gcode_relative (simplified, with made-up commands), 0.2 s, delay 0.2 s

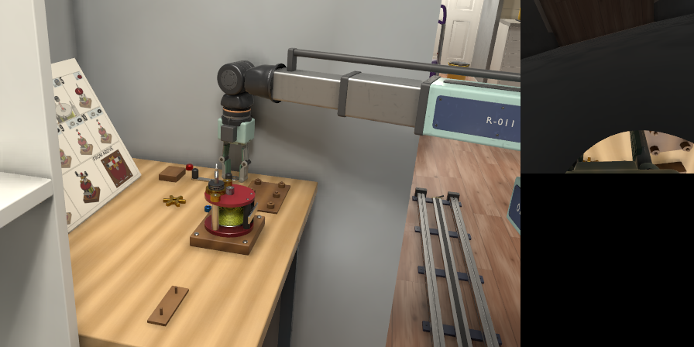R 715 -290 15, 0 0 -100, -95 32 0, 33. Base. Camera 557 847 466, 8 -93 -36, -99 -10 4

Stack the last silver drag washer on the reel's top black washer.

G91 G1 X2.8 Y-2.0 Z0.0 A-1.3 B0.5 C0.0 S32.7
